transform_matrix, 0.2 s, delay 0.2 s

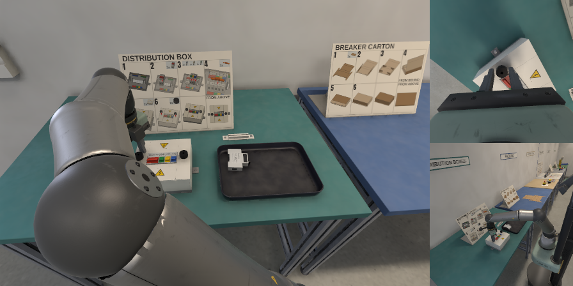R 450 345 100, 0 0 -100, 84 -54 0, 32. Base. Camera 14 144 548, 72 -5 -69, -8 -100 0
matrix: 0.539 0.842 -0.001 0.450 0.842 -0.539 -0.001 0.345 -0.001 0.000 -1.000 0.100; gripper: 0.032
base: 0.000 0.000 0.000

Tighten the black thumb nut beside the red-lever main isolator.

matrix: -0.324 0.946 0.001 0.450 0.946 0.324 0.000 0.345 -0.001 0.000 -1.000 0.100
